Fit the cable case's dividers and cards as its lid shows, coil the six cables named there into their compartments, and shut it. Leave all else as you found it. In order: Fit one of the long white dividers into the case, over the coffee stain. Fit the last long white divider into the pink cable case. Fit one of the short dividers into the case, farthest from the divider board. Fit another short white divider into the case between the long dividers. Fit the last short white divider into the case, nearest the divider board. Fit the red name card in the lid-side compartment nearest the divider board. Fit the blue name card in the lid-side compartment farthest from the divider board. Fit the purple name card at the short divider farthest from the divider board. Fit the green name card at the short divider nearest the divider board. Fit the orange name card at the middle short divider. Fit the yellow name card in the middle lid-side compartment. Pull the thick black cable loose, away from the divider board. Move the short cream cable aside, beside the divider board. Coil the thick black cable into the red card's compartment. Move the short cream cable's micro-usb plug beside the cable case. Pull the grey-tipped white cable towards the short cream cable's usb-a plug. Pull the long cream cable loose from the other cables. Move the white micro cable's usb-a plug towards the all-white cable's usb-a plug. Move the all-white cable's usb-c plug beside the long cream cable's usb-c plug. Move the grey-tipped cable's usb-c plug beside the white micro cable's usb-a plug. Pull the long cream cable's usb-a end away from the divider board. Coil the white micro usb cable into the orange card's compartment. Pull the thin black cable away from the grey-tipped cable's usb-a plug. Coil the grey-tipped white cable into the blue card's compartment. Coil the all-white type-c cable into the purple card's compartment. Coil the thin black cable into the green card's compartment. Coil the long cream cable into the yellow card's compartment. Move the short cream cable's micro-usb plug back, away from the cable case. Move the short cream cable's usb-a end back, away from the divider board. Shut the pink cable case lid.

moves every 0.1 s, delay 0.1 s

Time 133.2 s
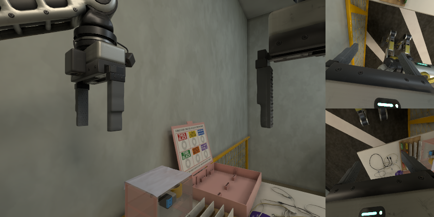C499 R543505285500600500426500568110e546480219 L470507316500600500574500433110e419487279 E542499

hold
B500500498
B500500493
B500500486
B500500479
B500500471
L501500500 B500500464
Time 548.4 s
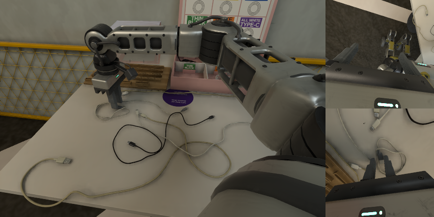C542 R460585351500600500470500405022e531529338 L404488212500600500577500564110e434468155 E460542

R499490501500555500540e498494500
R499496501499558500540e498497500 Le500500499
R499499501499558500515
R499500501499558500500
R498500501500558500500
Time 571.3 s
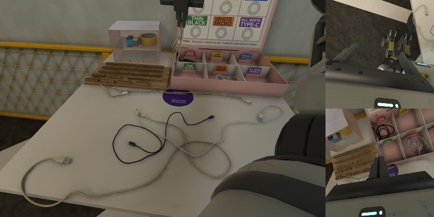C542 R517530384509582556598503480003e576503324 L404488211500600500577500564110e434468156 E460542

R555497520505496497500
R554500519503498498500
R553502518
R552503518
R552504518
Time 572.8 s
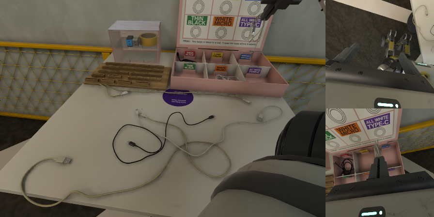C542 R593531410508579561599500487003e595527315 L404488212500600500577500564110e434468156 E460542

hold
hold
hold
hold
hold
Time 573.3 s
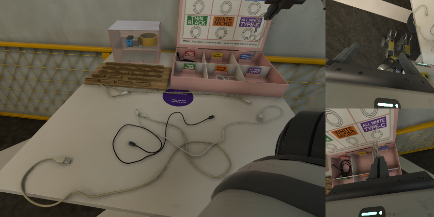C542 R596531411509578561599500487003e594526315 L404488212500600500577500564110e434468156 E460542

hold
hold
hold
hold
hold
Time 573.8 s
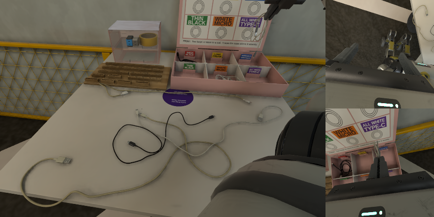C542 R596531410508578561599500487003e594526315 L404488212500600500577500564110e434468156 E460542

hold
hold
R494511502498500500500
R489524504496500501500
R488532505495500501500
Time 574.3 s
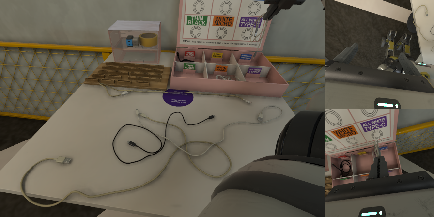C542 R595533411508579561599500487003e594526315 L404488212500600500577500564110e434468156 E460542

R490535504495500501500
R494537502495499501500
R498537501494499501500
R503537500494500501500
R507535501494500501500
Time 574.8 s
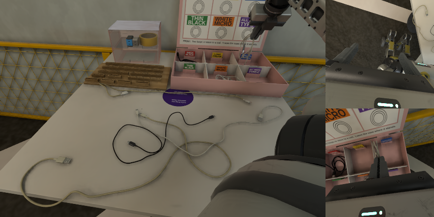C542 R591552413507585553599499487003e594527315 L404488212500600500577500564110e434468156 E460542

R514533500494500501500
R520529500495500501500
R522527500495500501500
R522525501495500501500
R518523501496500501500
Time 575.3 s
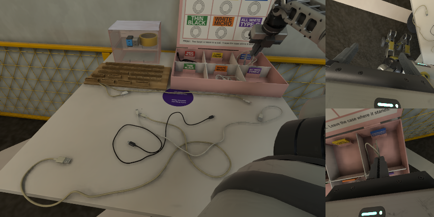C542 R599569413506590543599500487003e593527317 L404488212500600500577500564110e434468156 E460542

R513521501496500501500
R510521502496500500500
R508520503496499500500
R508519502497499501500
R506517501497500501521
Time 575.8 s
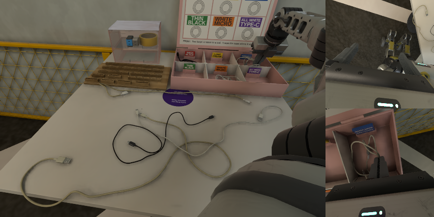C542 R606580414505593536599500487003e585525324 L404488212500600500577500564110e434468156 E460542

R503511501
hold
hold
hold
hold
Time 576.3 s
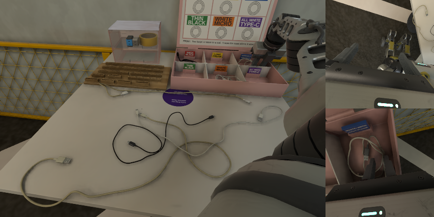C542 R607585414504594534599500487024e577529329 L404488212500600500577500564110e434468156 E460542

R501499499
R500493496501500500500
R498487492502500500500
R496482490503500500500
R494478489504500499500
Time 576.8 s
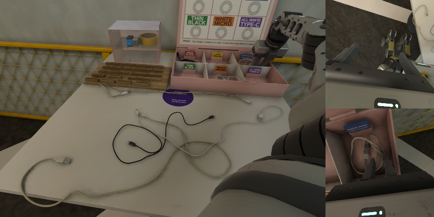C542 R607582412504594535599500487024e585526324 L404488212500600500577500564110e434468156 E460542

R492473490505500499500
R490470491506500499500
R489471492506500499500
R490475494505500499500e510506489
R492483497503500499500
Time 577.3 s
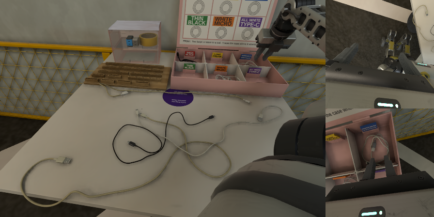C542 R603568407506590544599500487024e597532312 L404488212500600500577500564110e434468156 E460542

R496493499
R499499500
hold
hold
R493498489
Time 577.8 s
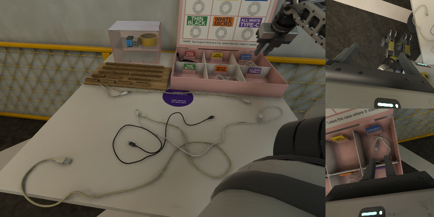C542 R601564406507588546599499487024e598532311 L404488212500600500577500564110e434468155 E460542

R485495476500500501504
R479493463499501501500
R476494453497503501500
R477498445493507502500
R480502442489511504500e508516480
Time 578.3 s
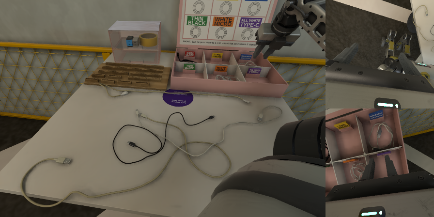C542 R593562392507589545599500485028e604539302 L404488212500600500577500564110e434468155 E460542

R483506441487514506500e507511482
R484508440485515507500e509501480
R485509439484515506500e511492477
R484509439484515506500e511491475
R484509439484516506500e511486473
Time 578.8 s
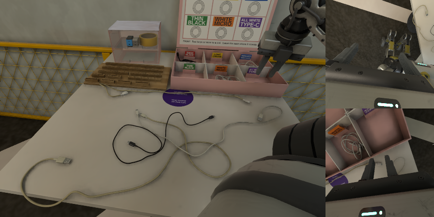C542 R583564361506597523592503461028e609542290 L404488212500600500577500564110e434468156 E460542

R485511442485515506500e511484469
R488520457489511505500e509483471
R493530475493507504500e506483477
R497530489
R499524496498501501500
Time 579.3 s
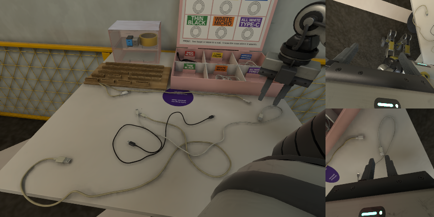C542 R577573337500600502581501441028e613534276 L404488211500600500577500564110e434468156 E460542

R499514499
hold
hold
hold
R504506504500499500497
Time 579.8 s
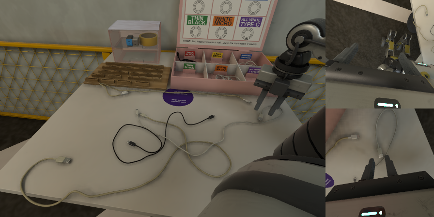C542 R577579336500600500580500441028e614533274 L404488212500600500577500564110e434468156 E460542

R507512508
R507514509
R506514507500499499500
R504512504
R502510501
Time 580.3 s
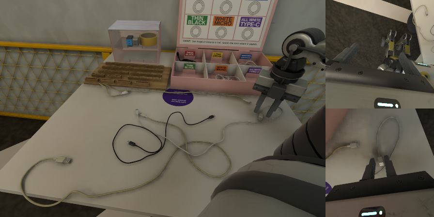C542 R580586339500600499581499442025e614533276 L404488212500600500577500564110e434468156 E460542

R500506500
R500503500501500500475
hold
hold
hold
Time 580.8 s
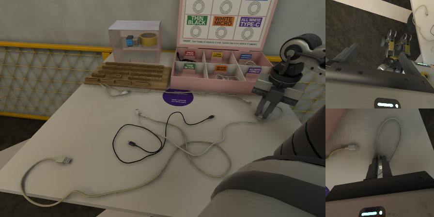C542 R580588339500600500581500442012e614533275 L404488212500600500577500564110e434468156 E460542

R500497500
R499485500e500503500
R497471501501502501500
R486461504505511505500
R474456507509520510500
R464453509513527514500e498509505
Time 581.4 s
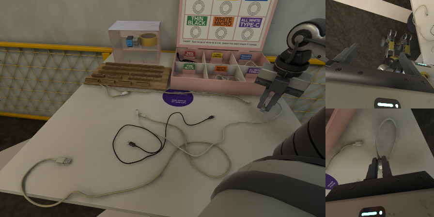C542 R577578340498600504577504437012e613534275 L404488212500600500577500564110e434468156 E460542

R459451510514530517500e498510508
R458448508513528520500e498509510
R459446504512523523500e497507511
R462444500511517526500e497507509
R463442498511513527500e497508511
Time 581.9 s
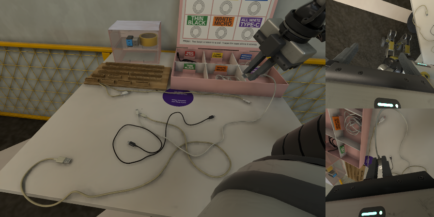C542 R557551344475591533533540415012e612538280 L404488212500600500577500564110e434468156 E460542

R464441497511510527500e496505514
R466440497511508526500e495501517
R468439496511504525500e494499520
R470438495511501524500e493496522
R472437495512498522500e492491523
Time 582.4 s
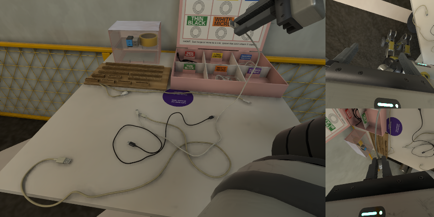C542 R538519342446562556493563423012e610539288 L404488212500600500577500564110e434468156 E460542

R473436494514495519500e490489526
R474435494515492518500e489488526
R476434494515491517500e488486526
R478435493515490516500e486484526
R478434493515490517500
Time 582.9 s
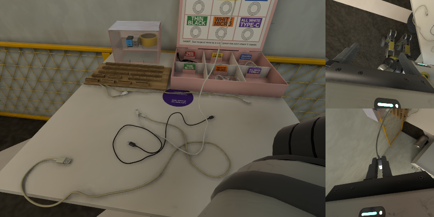C542 R524485339424525560475574438012e604533302 L404488212500600500577500564110e434468155 E460542

R479434494513491517500
R480434496511491517500
R482433498509491518500
R484433500507492518500e474474522
R486434501505492518500
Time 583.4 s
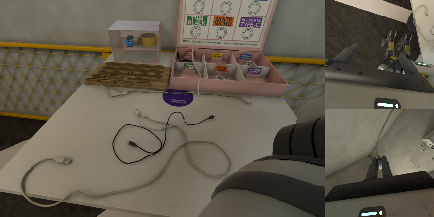C542 R514449335413487547461577449012e593521316 L404488212500600500577500564110e434468156 E460542

R487433502504492518500
R487434504503492518500
R488434504503492518500
R492434505502493518500
R499434506501494518500e467470504
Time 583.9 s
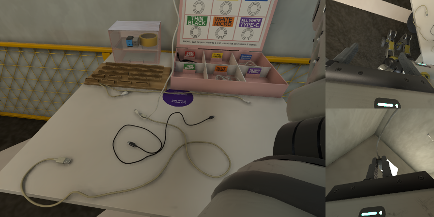C542 R507414335415456531447565446012e576507326 L404488212500600500577500564110e434468155 E460542

R515439509498496517500
R532447512496498516500
R548460514493501513500
R557472515492503510500
R563481513492505508500
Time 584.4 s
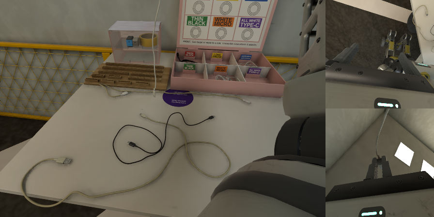C542 R517385339429435528435546440012e564492325 L404489212500600500577500564110e434468155 E460542

R564487511492508506500
R565492507493514506500
R566496504494519506500
R567502501496525505500
R567507497497529503500e515503492
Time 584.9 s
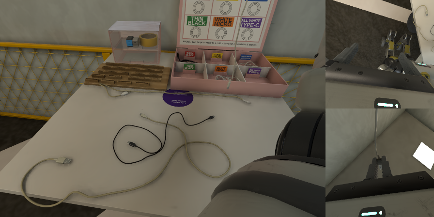C542 R551378344445432549419529450012e572487317 L404489212500600500577500564110e434468155 E460542

R566510494498531503500e507503497
R562510493498531503500e505504498
R549508494499526502500e505503499
R534506495499518501500e502502500
R516503498500509501500e499501501
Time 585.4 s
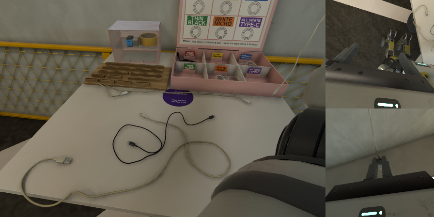C542 R584382341481432571403523496012e577489315 L404488212500600500577500564110e434468156 E460542

R505501500
hold
hold
hold
hold
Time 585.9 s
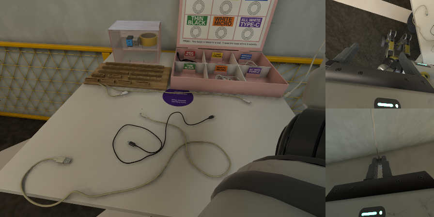C542 R589383340487432572403523504012e577489315 L404488212500600500577500564110e434468156 E460542

hold
hold
hold
hold
hold
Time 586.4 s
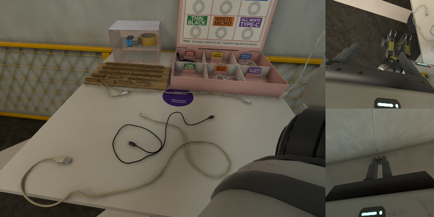C542 R589383340487432572403523504012e577489315 L404488212500600500577500564110e434468156 E460542

hold
hold
hold
hold
hold
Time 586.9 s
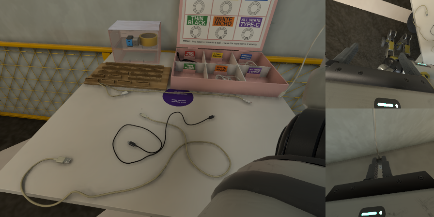C542 R589383340487432572403523504012e577489315 L404488212500600500577500564110e434468156 E460542

hold
hold
hold
hold
hold
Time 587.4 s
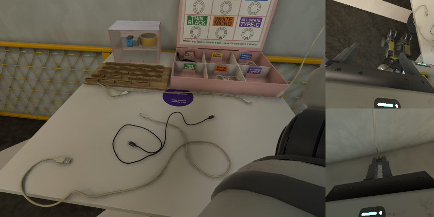C542 R589383340487432572403523504012e577489315 L404488212500600500577500564110e434468156 E460542

hold
hold
hold
hold
hold
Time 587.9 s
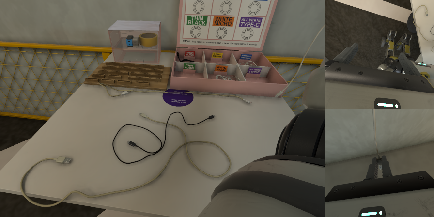C542 R589383340487432572403523504012e577489315 L404488212500600500577500564110e434468156 E460542

hold
hold
hold
hold
R488510501497501494500
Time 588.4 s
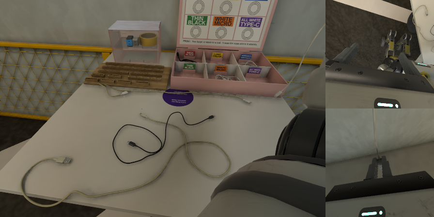C542 R589383340487432572403523504012e577489315 L404488212500600500577500564110e434468156 E460542

R474521502493502487500
R459533503490502480500
R450542504487502476500
R446547504486503473500
R446547503486503472500
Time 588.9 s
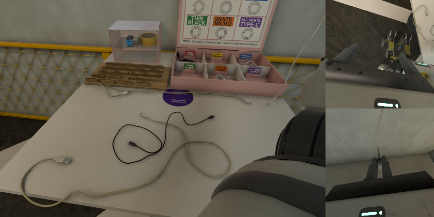C542 R573396341474447581412547502012e579494317 L404488212500600500577500564110e434468156 E460542

R446548503487502472500
R446548503489501473500e500505504
R447547503491500474500e500506504
R447547502493498474500
R447547501496496475500
